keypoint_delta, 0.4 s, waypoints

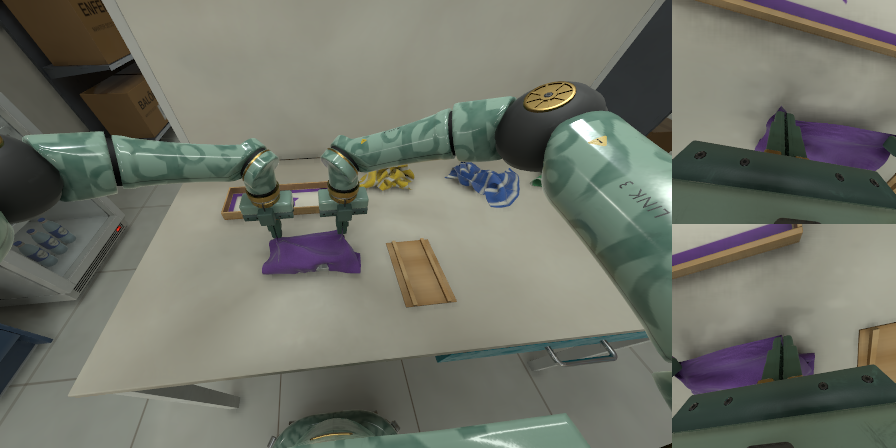R 16 459 387, 0 100 0, 100 0 10, 2. L -154 458 373, 0 100 0, 100 0 10, 2. Base. Head -6 49. Camera 1310, 0 75 66, 100 0 0

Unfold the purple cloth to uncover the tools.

R500473489506499501497499500 L502473491494501500503500500 B500500500 E504500
